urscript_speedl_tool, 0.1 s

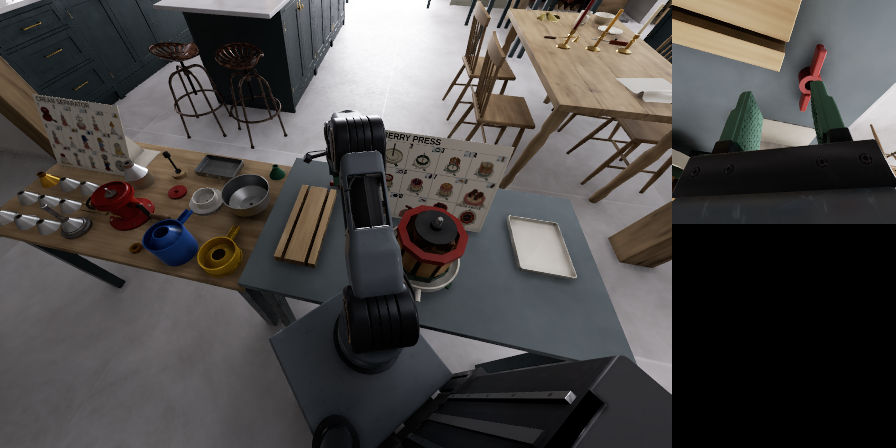R 2 663 679, 0 100 0, -26 0 97, 50. Base. Camera 1522, 0 82 57, 100 0 0

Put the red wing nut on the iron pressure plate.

speedl(in_tool([-0.070, 0.110, 0.098, 0.08, -0.02, 0.99]), a=5)
rq_move(120)
set_base([0.000, 0.000, 0.00])
